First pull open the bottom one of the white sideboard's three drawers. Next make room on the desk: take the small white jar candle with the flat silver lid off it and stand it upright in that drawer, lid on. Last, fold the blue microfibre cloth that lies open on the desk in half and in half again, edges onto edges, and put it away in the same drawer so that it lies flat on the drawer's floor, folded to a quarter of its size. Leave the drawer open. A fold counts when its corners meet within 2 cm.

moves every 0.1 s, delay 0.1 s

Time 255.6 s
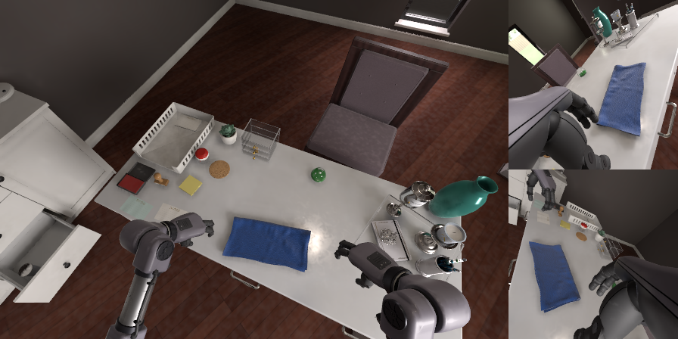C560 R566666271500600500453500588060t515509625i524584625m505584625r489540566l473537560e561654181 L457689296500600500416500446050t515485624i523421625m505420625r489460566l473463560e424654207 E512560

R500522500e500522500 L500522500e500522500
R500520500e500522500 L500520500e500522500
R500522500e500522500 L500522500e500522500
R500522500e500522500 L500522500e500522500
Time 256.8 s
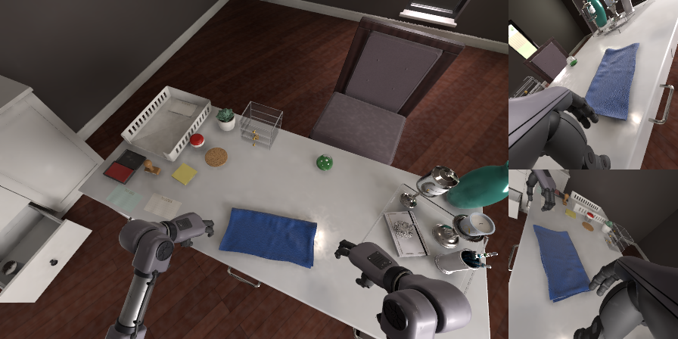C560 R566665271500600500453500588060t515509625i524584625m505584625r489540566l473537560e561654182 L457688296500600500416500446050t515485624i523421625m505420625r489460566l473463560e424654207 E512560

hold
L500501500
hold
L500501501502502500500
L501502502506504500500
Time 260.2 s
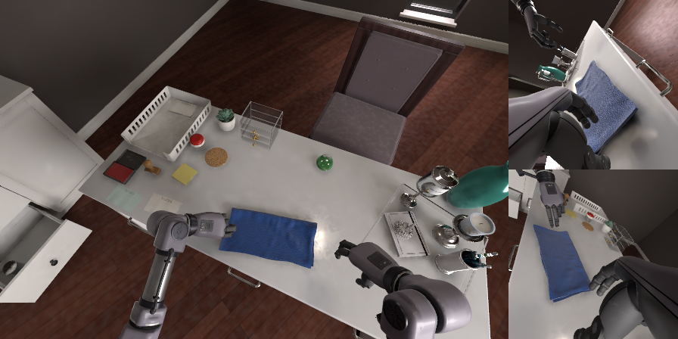C560 R566666271500600500453500588060t515509625i524584625m505584625r489540566l473537560e561654182 L472696307515591539402508520050t515485624i523421625m505420625r489460566l473463560e433655216 E512560

L522498504476502507500
L521503502481501506500
L520509500486501504500
L518515498491501502500
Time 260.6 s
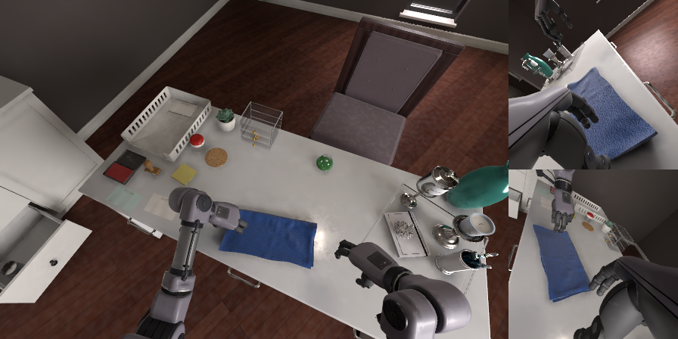C560 R566666271500600500453500588060t515509625i524584625m505584625r489540566l473537560e561654181 L481696307506600507402504520050t515485624i523421625m505420625r489460566l473463560e449654232 E512560

L514519498
L508518499
L503515499
L501510499
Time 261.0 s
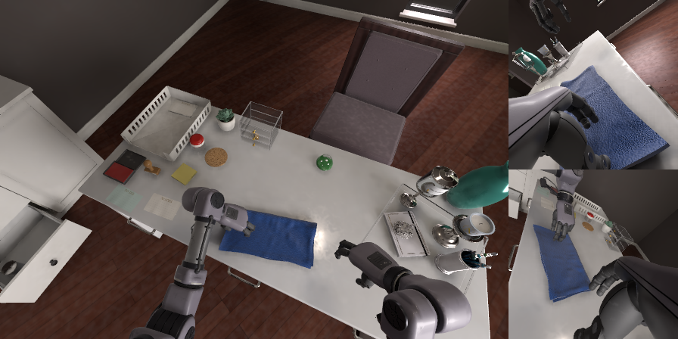C560 R566666271500600500453500588060t515509625i524584625m505584625r489540566l473537560e561654182 L487703306504600499402504520050t515485624i523421625m505420625r489460566l473463560e455652235 E512560

L500506500
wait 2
Lt500501500
hold
Lt500499500i500501500m500502500
L501503499t500496500i500502500
Lt500491499i500504499m500504499r500500498l500500498
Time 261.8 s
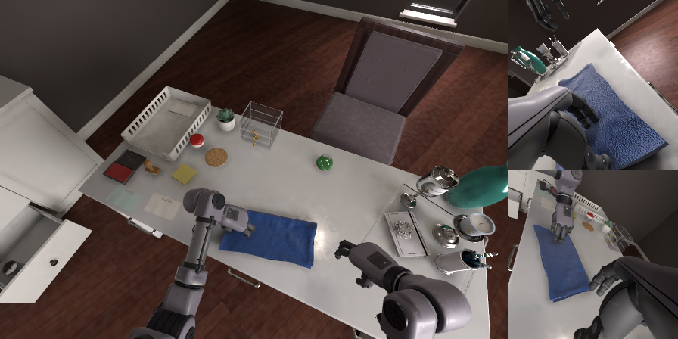C560 R566666271500600500453500588060t515509625i524584625m505584625r489540566l473537560e561654181 L487705306504600500402504520049t515485624i523421625m505421625r489460566l473463560e455652235 E512560

Lt500488499i500506500m500505499r500500497
Lt501488499i500506500m500506499r500500497l500500497
Lt501486497i499508499m500508498r500500497
L501502499t501487497i499509498m500508498r500500497l500500498
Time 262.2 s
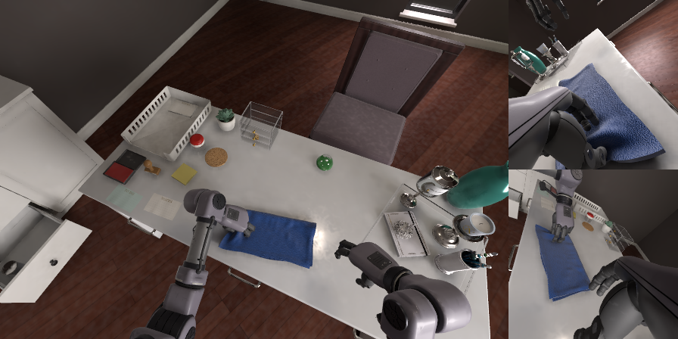C560 R566666271500600500453500588060t515509625i524584625m505584625r489540566l473537560e561654181 L487705306504600500402504520034t515475623i523426625m505426624r489460563l473463557e455652235 E512560

Lt501492498i499507499m500506499r500500497l500500498
L501501499t500496500i500505500m500505500r500500497l500500498
L501501499t500498500r500499497l500500498
L501501499t500496500i500504500m500504500l500499498
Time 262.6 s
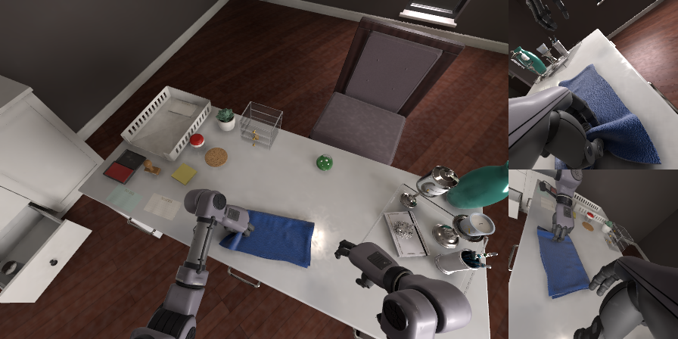C560 R566666271500600500453500588060t515509625i524584625m505584625r489540566l473537560e561654181 L488705306504600500402504520015t516464621i522434624m505434623r489460560l473463555e455652235 E512560

L501501499t500495499i500505499m500504500r500499498l500499498
L501501499t500494499i500506499m500505500r500499499
Lt501492498i499507499m500506499r500499499l500499499
L501502499t501491498m500506499r500499499l500499499
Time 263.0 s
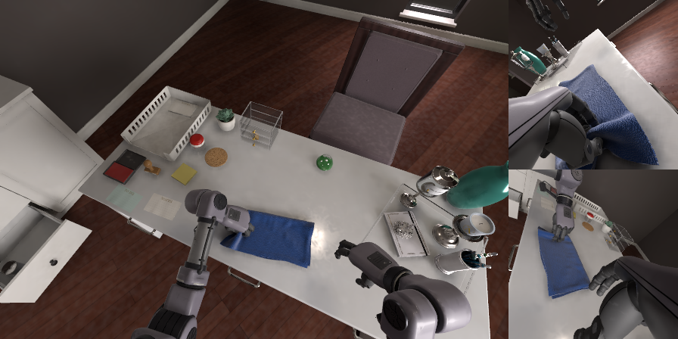C560 R566666271500600500453500588060t515509625i524584625m505584625r489540566l473537560e561654181 L488705305504600500402504520009t516462621i522438624m505438624r488459557l473462552e456652235 E512560

Lt501490497i499507498m500506498r500499499
Lt501489496i499508498m500506498r500499499l500499499
L501501499m500506498
Lt501489496
L501502499t501488496i499508498m500506498
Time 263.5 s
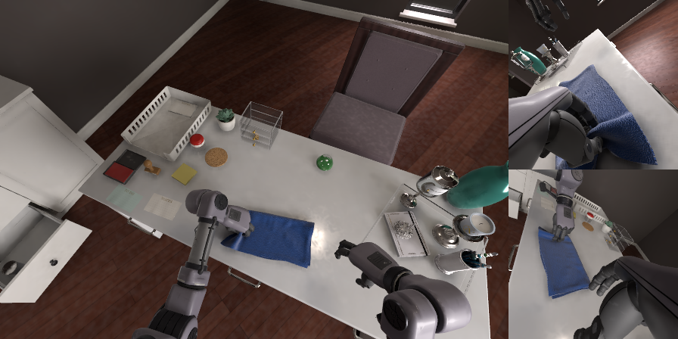C560 R566666271500600500453500588060t515509625i524584625m505584625r489540566l473537560e561654181 L489705305504600500402504520006t516461622i522439625m505440623r488457556l472460551e456652235 E512560

L501502499m500506498
Li499508498
L501502499t501487495i499509497m500507497
L501502499
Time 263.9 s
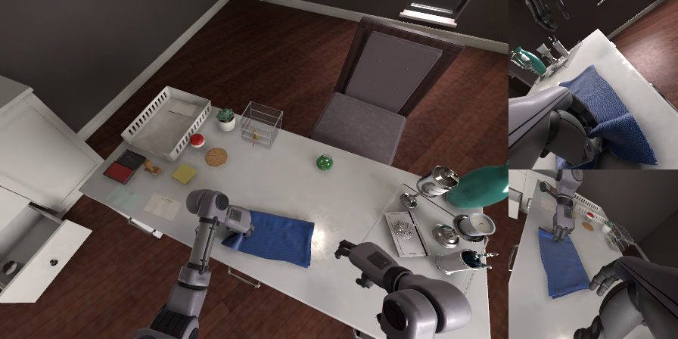C560 R566666271500600500453500588060t515509625i524584625m505584625r489540566l473537560e561654181 L489705305504600500402504520005t516461622i522440625m505441624r488457556l472460551e457652235 E512560

L501502499t501486495m500507498
L501502499
hold
L500499499i499509497m500507497
L499494499500499500500
L498487499499498499500
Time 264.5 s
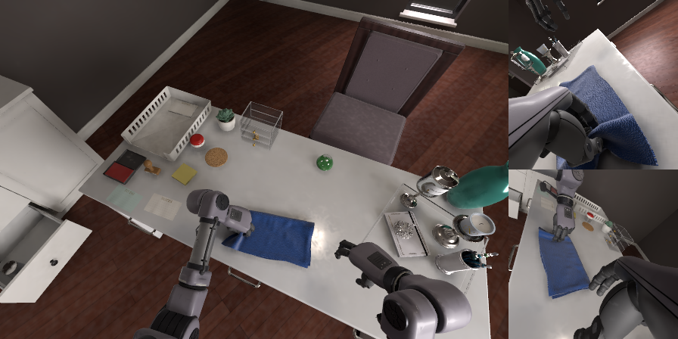C560 R566666271500600500453500588060t515509625i524584625m505584625r489540566l473537560e561654181 L489705305504600500402504520005t516461622i522440625m505442624r488457556l472460551e457652235 E512560

L497479500499497498500
L496476501500496498500
L497476501500496499500t502485495
L498482501
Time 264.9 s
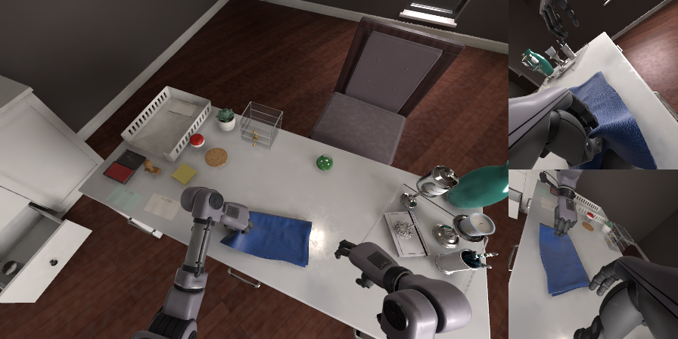C560 R566665271500600500453500588060t515509625i524584625m505584625r489540566l473537560e561654181 L488696305506600500401506515005t515461622i522440625m505442624r488457555l472460551e456653233 E512560

L499487501499498499500i499510497
Lm500508497
Lt502485494
L500500500i499511496
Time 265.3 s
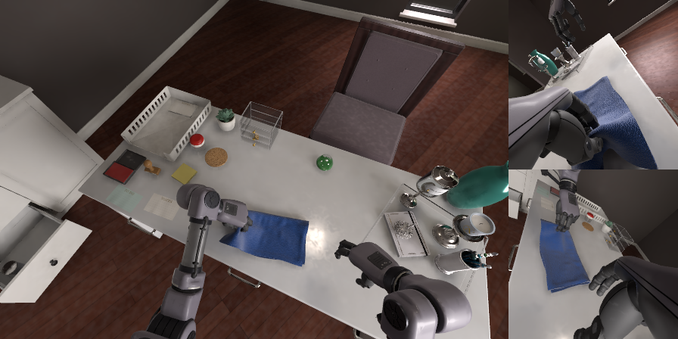C560 R566666271500600500453500588060t515509625i524584625m505584625r489540566l473537560e561654181 L488692305507600499401507513005t515461623i522440625m505442625r488457555l472460551e455653234 E512560

Lt502484494
hold
hold
Lm500509496
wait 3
L498495500500498500500
L497488501500495500500
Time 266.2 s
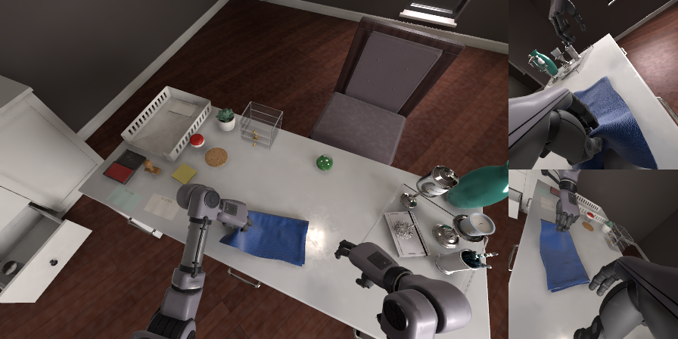C560 R566666271500600500453500588060t515509625i524584625m505584625r489540566l473537560e561654181 L488692305507600499401507513004t515461623i522440625m505442625r488457555l472460551e455653234 E512560

L494478502500491500500
L492470504500488500500
L488466505500486500500
L485466506500484500500
